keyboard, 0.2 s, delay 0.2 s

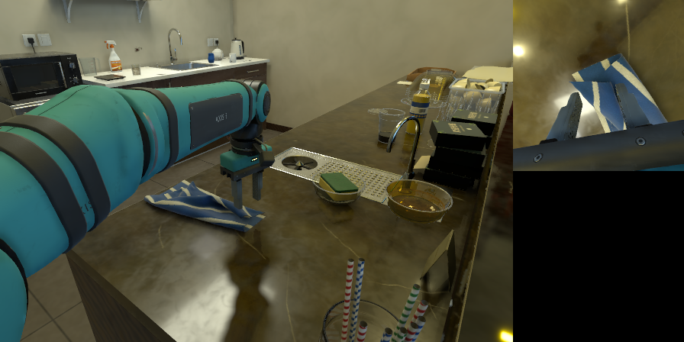R -21 366 610, 0 100 1, -74 0 -67, 45. Camera 424, 0 44 90, 100 0 0

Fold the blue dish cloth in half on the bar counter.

> d1 f5
